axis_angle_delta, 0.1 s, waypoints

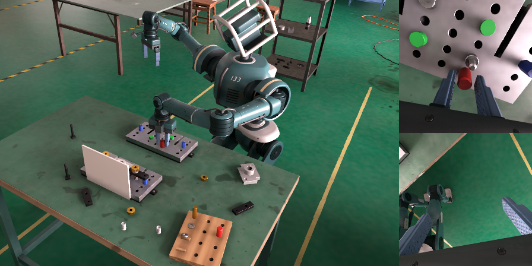R 269 -419 266, 0 0 -100, 0 -100 0, 110. L 435 -22 57, 0 0 -100, -58 82 0, 30. Base. Camera 1096 1110 1003, -50 -66 -56, -82 57 5

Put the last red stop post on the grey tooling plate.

left position: 0.2 0.5 2.2; rotation: -0.93 0.35 0.13 0.1
base: 0.0 0.0 0.0
